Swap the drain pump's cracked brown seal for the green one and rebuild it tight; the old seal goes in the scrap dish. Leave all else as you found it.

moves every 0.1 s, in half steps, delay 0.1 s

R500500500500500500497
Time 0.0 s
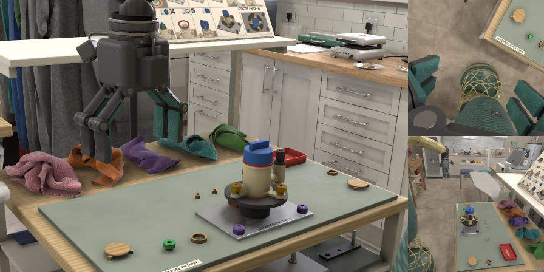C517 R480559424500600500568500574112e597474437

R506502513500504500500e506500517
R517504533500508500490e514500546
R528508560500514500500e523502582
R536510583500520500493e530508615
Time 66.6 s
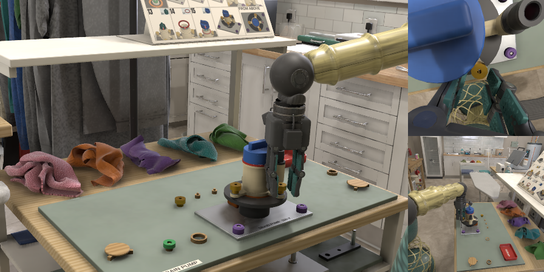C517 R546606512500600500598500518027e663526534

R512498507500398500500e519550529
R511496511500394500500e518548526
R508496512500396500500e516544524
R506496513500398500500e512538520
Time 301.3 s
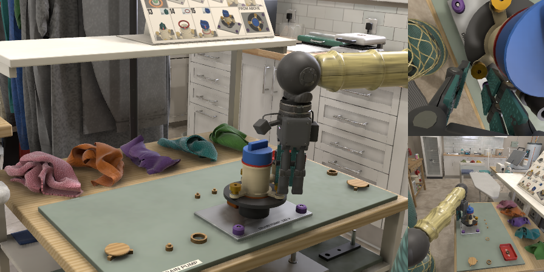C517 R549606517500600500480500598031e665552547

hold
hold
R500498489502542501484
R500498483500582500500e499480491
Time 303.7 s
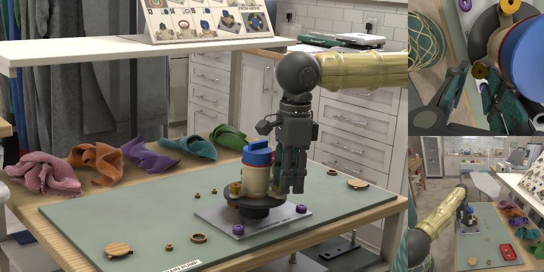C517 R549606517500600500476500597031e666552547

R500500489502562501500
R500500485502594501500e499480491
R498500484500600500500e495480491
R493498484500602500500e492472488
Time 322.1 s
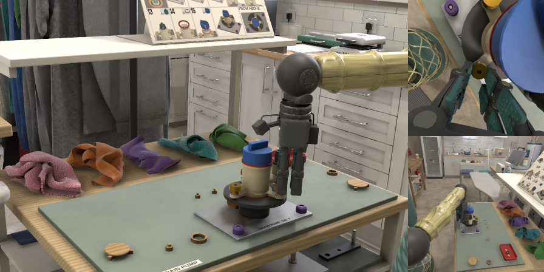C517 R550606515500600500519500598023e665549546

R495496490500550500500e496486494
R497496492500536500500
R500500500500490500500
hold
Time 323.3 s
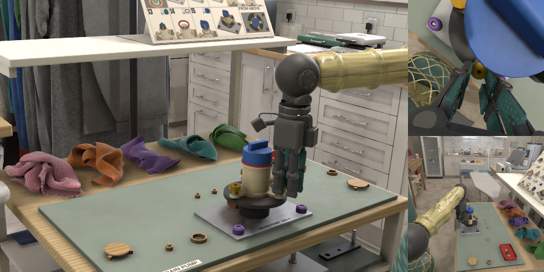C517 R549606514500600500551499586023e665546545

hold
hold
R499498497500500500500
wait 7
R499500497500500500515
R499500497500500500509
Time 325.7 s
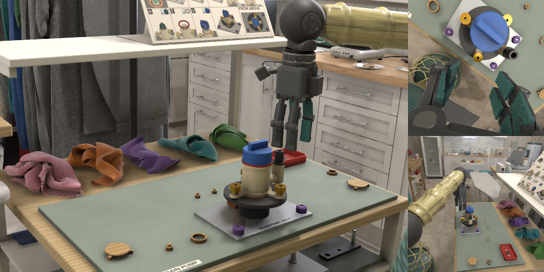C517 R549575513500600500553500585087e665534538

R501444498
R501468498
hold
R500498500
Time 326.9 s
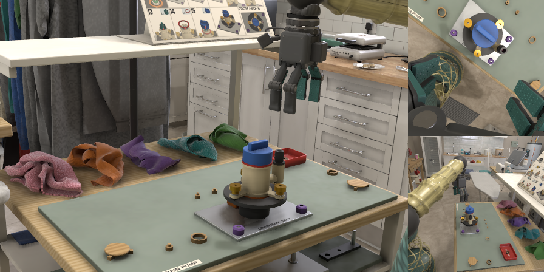C517 R549564513500600500553500585112e664531537

hold
hold
hold
hold
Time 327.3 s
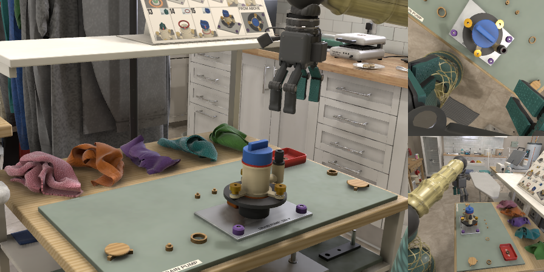C517 R549564513500600500553500585112e664531537

done
